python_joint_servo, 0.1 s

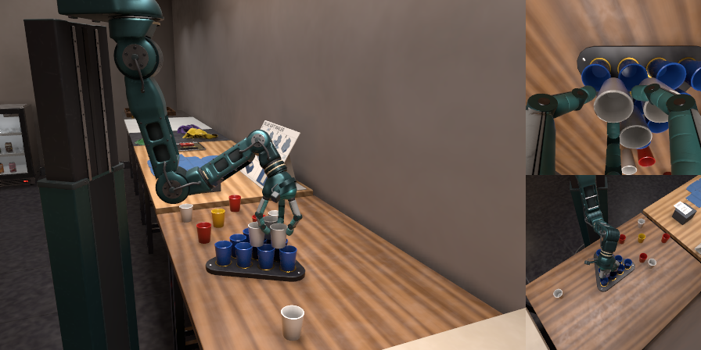R joints -20 6 117 -28 -92 -143, 432 74 911, 0 0 -100, -90 44 0, 52, tips 0 -34 152, 30 18 152, -29 17 152. Torso joints 730. Base. Camera 621 -944 1352, -22 94 -27, 97 23 1
arm.servo_j([-0.348, 0.098, 2.049, -0.481, -1.612, -2.495])
arm.gripper.move(0.052)
arm.move_thumb(0.000, -0.034, 0.152)
arm.move_index(0.030, 0.018, 0.152)
arm.move_middle(-0.029, 0.017, 0.152)
torso.move(0.730)
base.move(0.000, 0.000, 0.000)

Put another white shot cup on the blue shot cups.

arm.servo_j([-0.348, 0.109, 2.072, -0.481, -1.641, -2.510])
arm.gripper.move(0.053)
arm.move_thumb(0.000, -0.035, 0.152)
arm.move_index(0.031, 0.018, 0.152)
arm.move_middle(-0.030, 0.017, 0.152)
